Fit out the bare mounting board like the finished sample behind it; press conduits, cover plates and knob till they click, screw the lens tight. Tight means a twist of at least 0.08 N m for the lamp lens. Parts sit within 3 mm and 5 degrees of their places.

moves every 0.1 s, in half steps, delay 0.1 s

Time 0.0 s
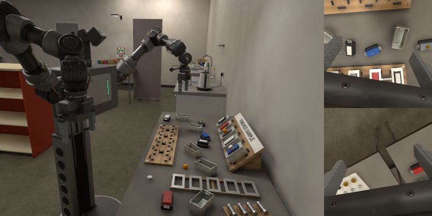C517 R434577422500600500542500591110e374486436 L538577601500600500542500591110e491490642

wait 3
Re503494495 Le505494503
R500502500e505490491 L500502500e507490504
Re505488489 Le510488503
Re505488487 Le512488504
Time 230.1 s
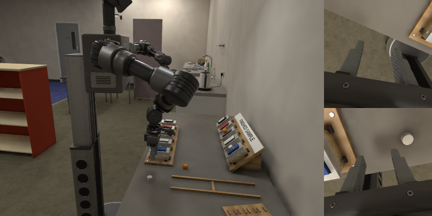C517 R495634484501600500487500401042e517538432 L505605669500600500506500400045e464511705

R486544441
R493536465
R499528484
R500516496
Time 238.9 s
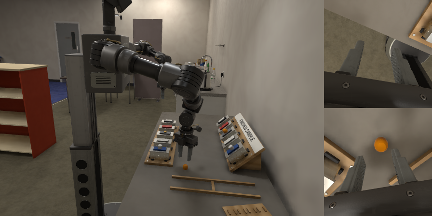C517 R535640497499600500577501436044e527533448 L505605669500600500506500400045e464511705

R505518498501492498500
R500510500
R500504500
hold
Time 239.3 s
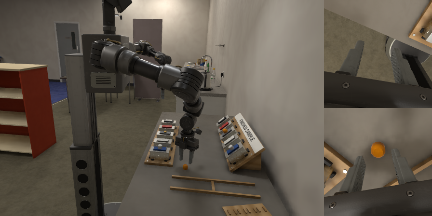C517 R536643496500600500580500440044e527535449 L505605669500600500506500400045e464511705

hold
R500516500
R500532500
R498540499
R501534498
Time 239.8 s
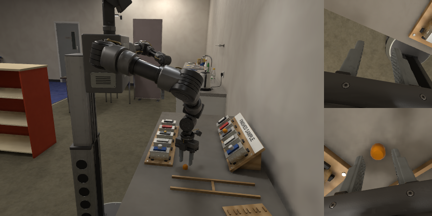C517 R536647496500600500580500440044e526538450 L505605669500600500506500400045e464511705

R500524500
R500512500
hold
R500502500
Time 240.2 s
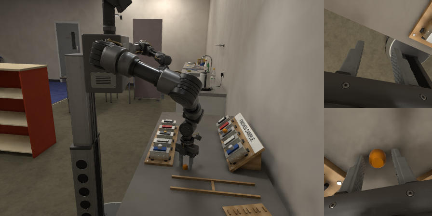C517 R536652496500600500580500440044e526541451 L505605669500600500506500400045e464511705

hold
R500500500500500500470
hold
hold
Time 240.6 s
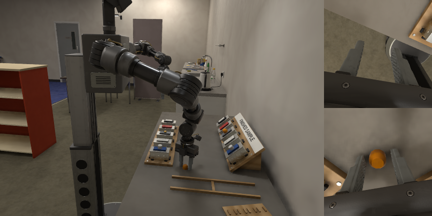C517 R536652496500600500580500440034e526541451 L505605669500600500506500400045e464511705

hold
hold
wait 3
R499478502
R495454509
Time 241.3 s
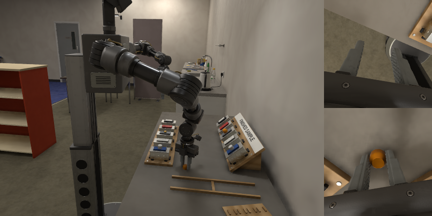C517 R536652496500600500580500440026e526541451 L505605669500600500506500400045e464511705

R488436532
R478434561
R470442584
R467452595e528480582
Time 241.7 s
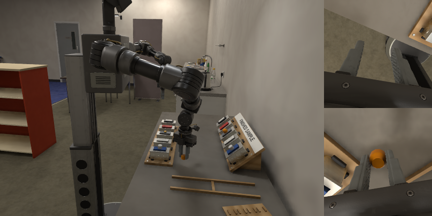C517 R533639504500600501580500440026e528535453 L505605669500600500506500400045e464511705

R463464598e525484592
R462468600
R460470599
R460470599
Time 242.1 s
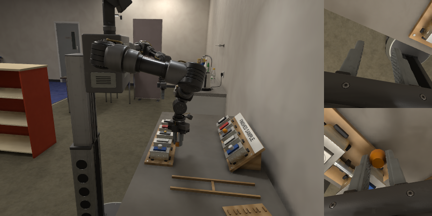C517 R526632525500600500580500440026e533532470 L505605669500600500506500400045e464511705

R462472600
R462472600
R464472601
R462474600e487478608
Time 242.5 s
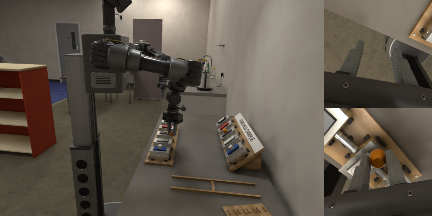C517 R519626545500600500580500440026e534531490 L505605669500600500506500400045e464511705

R464482596500498500500e482480605
R465490590
R473510569
R482526549
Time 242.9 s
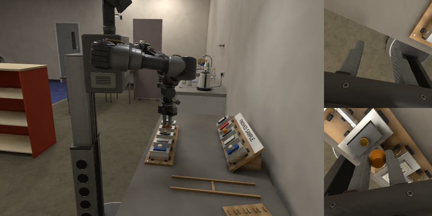C517 R512623564500600500581500441026e531528511 L505605669500600500506500400045e464511705

R491534522
R496526507
R501514498
hold
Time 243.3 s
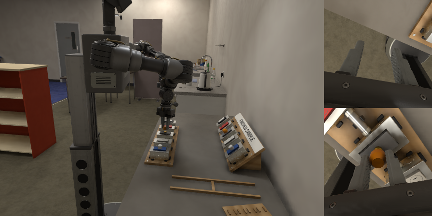C517 R510629569500600500581500441026e528533517 L505605669500600500506500400045e464511705

hold
hold
R500508500
R500516500
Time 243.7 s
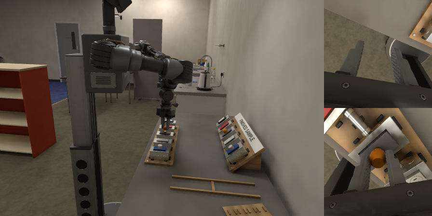C517 R510629569500600500581500441026e528533517 L505605669500600500506500400045e464511705

R500518500500502500500
R499512502
R499508502
R500506500
